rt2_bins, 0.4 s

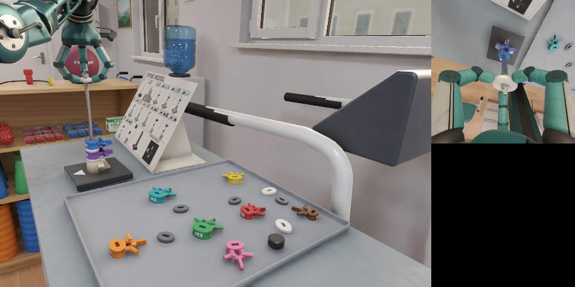R 446 396 1129, 0 0 -100, -18 -98 0, 34, tips 0 -25 136, 22 13 136, -22 13 136. Base. Camera 272 -439 1231, 55 77 -31, 82 -57 4

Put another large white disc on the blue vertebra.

0 128 128 116 128 128 128 202 128 128 128 129 129 128 128 129 129 128 128 128
